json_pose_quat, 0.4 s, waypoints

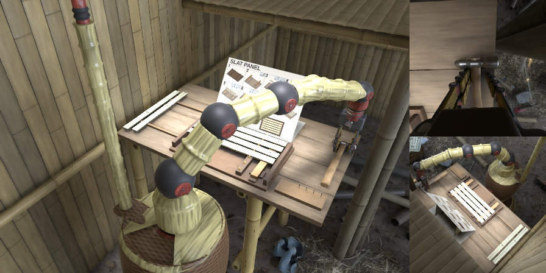R 722 -384 803, -1 1 -100, 0 -100 -1, 42. Base. Camera -522 -485 1713, 66 44 -61, 54 -84 -2
{"arm": {"position": [0.722, -0.384, 0.803], "rotation": [0.006, -1.000, 0.000, 0.005], "gripper": 0.042}, "base": [0.000, 0.000, 0.000]}

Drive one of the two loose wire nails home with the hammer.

{"arm": {"gripper": 0.002}}
